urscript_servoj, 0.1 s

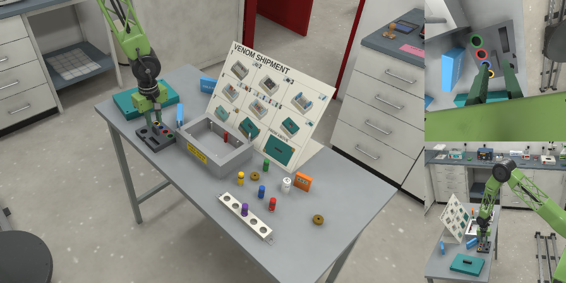R joints -1 52 113 -1 15 -110, 801 14 67, 1 -1 -100, -93 -37 0, 28. Torso joints 816. Base. Camera 721 -900 818, 22 70 -68, 95 -31 -1
servoj([-0.0207, 0.9120, 1.9652, -0.0199, 0.2587, -1.9124])
rq_move(186)
set_torso([0.816])
set_base([0.000, 0.000, 0.0000])

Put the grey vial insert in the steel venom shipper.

servoj([-0.0199, 0.9470, 1.9581, -0.0240, 0.2327, -1.9150])
set_base([0.000, 0.000, 0.0001])
